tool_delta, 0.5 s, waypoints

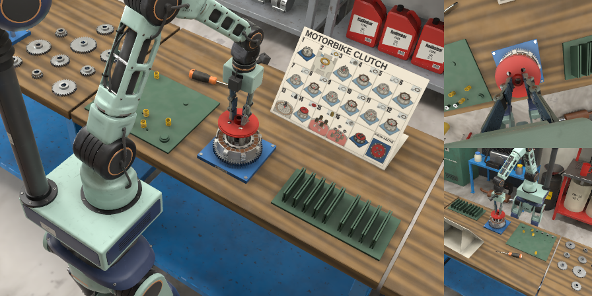R 99 1074 1162, 0 100 0, 84 0 -55, 27. Base. Camera 2113, 3 72 69, 100 -5 0

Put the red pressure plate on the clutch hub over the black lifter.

R499506516500500500473
